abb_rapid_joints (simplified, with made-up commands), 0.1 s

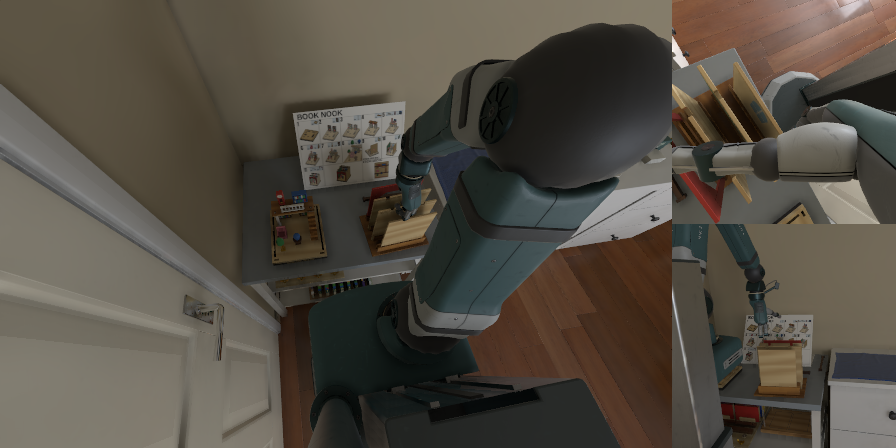R joints 13 6 137 38 148, 405 -75 1043, 57 19 -80, -76 -25 -60, 60, tips 89 -4 100, 23 70 100, 5 72 105. Torso joints 718. Base. Head -10 61. Camera 5 162 1652, 48 -8 -87, -17 -99 0
MoveAbsJ [13.1,5.6,136.7,37.8,148.3], v10, fine, tool0;
g_MoveTo 60.0;
Set_thumb [88.6,-3.9,100.0];
Set_index [22.5,70.1,99.6];
Set_middle [4.6,72.2,105.4];
Set_torso [718.0];
Set_base [0.0,0.0,0.0];
Set_head [-9.6,60.6];

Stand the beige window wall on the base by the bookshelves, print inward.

MoveAbsJ [19.8,9.0,138.1,32.9,148.8], v300, fine, tool0;
g_MoveTo 65.0;
Set_thumb [79.7,-10.0,105.4];
Set_index [22.6,70.2,99.6];
Set_head [-9.4,60.6];
